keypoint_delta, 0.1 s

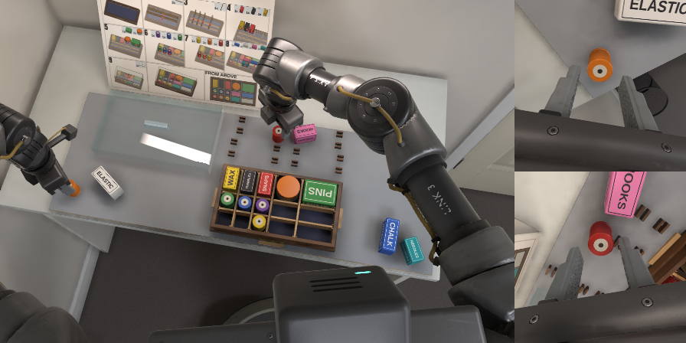R 41 1037 511, 0 100 0, 57 0 -82, 41. L -461 1033 370, 0 100 0, 58 0 -82, 44. Base. Camera 1113, -1 93 36, 100 1 0

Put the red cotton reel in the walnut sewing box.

R500508499 L500500500 B500500500
